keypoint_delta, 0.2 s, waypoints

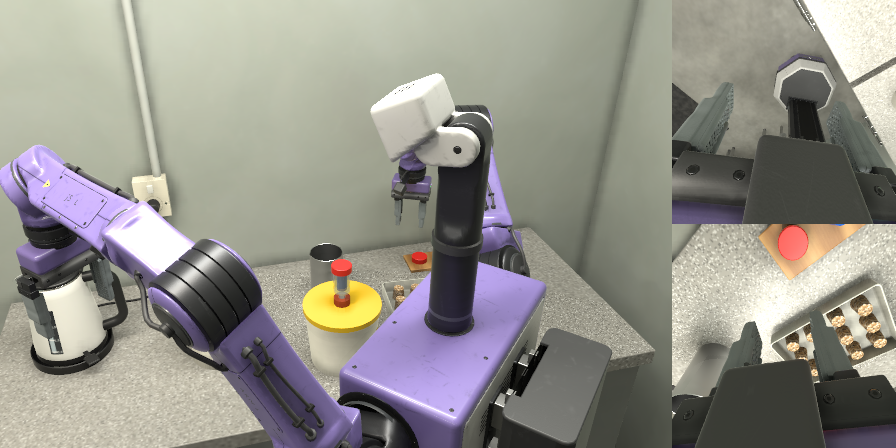R 180 811 1410, 0 100 -1, 97 -1 -26, 50. L -392 560 727, 0 100 0, 55 0 83, 94. Base. Camera 977, -1 50 86, 100 2 0

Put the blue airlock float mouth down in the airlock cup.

R543523520496500509502501495 L500500500 B500500500
